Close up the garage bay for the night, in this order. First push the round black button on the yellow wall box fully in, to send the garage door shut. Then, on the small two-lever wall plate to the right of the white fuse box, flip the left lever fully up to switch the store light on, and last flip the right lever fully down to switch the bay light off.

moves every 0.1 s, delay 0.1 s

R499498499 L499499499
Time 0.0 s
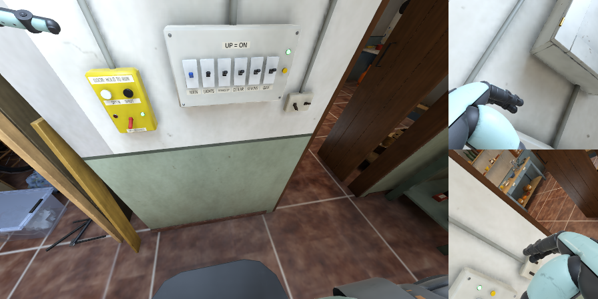C545 R585501315429507570567538564081t513490603i518589604m503590605e633551246 L446500313590500544540543419081t513510603i518411604m503411605e373570260

Lt506497501i500497499m500499500
Lt531478501i501492497m500492499
R500499499 Lt548452489i503479488m500481496
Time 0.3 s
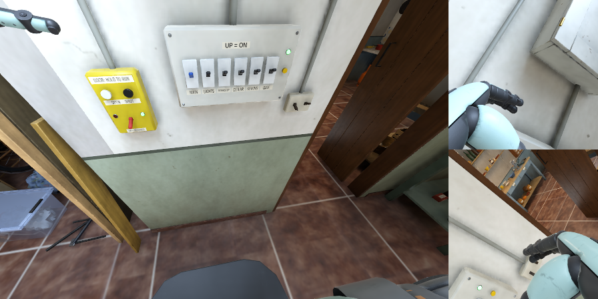C545 R585501316429507570567538564081t513490603i518589604m503590605e633551246 L446501313590500544540543419081t517509604i518409604m503410605e373570260

Lt542431472i504474481m500470487
Lt510425460i504477481m500471483
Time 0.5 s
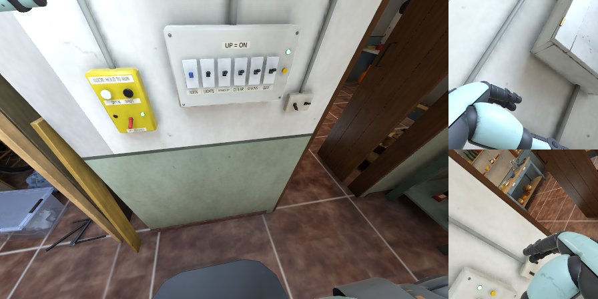C545 R585501316429507570567538564081t513490603i518589604m503590605e633551246 L446501313590500544540543419071t553481601i520397598m503397603e373570260

Lt488445467m500485489
Lt484472484i501496496m500492492
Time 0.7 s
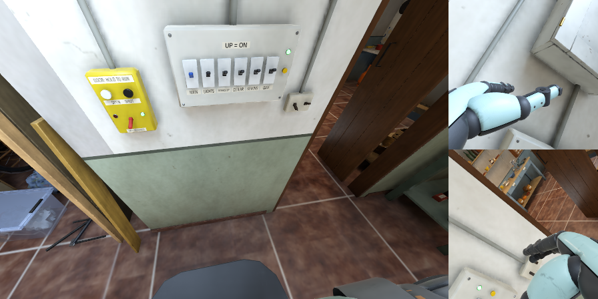C545 R585501316429507570567538564081t513490603i518589604m503590605e633551246 L446501313590500544540543419039t565432573i522384587m503377592e373570260

Lt491492497i499501501m500498497
Lt496506506i494521516m500515510
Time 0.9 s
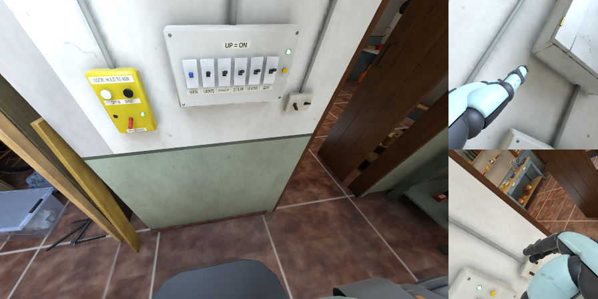C545 R585501316429507570567538564081t513490603i518589604m503590605e633551246 L446501313590500544540543419026t553416564i522382585m503374588e373570260

Lt492518510i492549523m500561515
Lt482529509i494566516m501584488
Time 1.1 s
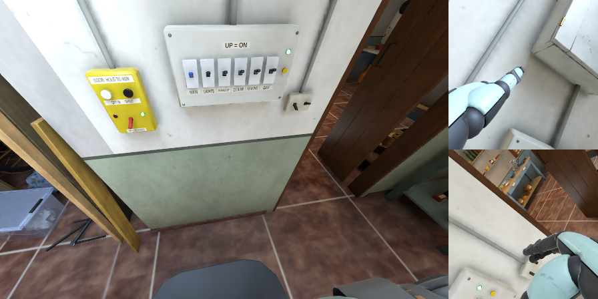C545 R585501316429507570567538564081t513490603i518589604m503590605e633551246 L446501313590500544540543419019t551420569i519394595m503384595e373570260

Lt471536499i498553505m502567463
Lt474536497i500529498m502531462
